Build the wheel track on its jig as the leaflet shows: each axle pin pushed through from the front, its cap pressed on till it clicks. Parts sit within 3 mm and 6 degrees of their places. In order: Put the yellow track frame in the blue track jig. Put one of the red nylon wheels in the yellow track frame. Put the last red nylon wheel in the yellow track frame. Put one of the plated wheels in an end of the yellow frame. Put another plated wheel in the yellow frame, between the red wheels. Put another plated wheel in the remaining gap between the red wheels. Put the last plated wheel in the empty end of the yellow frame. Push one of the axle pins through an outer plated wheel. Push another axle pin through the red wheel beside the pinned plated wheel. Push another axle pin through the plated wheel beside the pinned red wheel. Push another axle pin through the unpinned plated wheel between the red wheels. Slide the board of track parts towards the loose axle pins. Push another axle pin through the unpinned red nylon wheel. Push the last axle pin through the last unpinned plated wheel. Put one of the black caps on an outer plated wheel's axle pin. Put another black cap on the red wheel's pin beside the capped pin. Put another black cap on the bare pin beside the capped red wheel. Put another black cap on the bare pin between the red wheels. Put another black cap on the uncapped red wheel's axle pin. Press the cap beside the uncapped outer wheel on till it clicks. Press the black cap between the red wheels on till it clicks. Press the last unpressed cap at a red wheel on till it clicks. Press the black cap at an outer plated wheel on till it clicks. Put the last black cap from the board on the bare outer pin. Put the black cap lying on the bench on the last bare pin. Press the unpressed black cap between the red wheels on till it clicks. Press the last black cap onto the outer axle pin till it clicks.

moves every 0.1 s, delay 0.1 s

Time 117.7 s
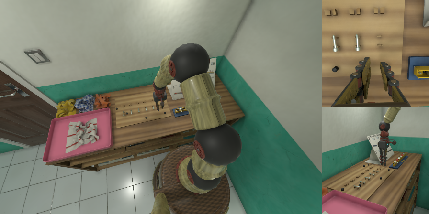C558 R495711379501600500597500525023e517559320

R479511506
R489516503
R496519501
R500518499
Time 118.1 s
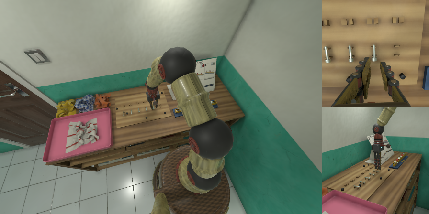C558 R486717381500600499597500526023e513564324

R501515499
R501510499
R501505499
hold
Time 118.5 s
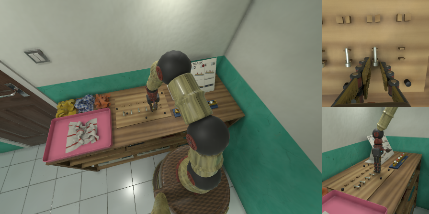C558 R486723381500600499597500526023e512568326

R501499500
hold
hold
R501498499
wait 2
R502498499
hold
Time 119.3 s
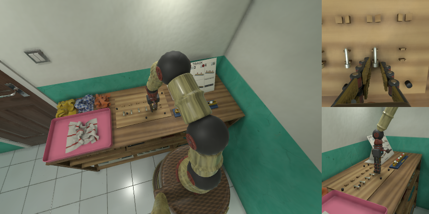C558 R486723381500600500597501526023e512568327

hold
hold
R501498499500500500484
hold
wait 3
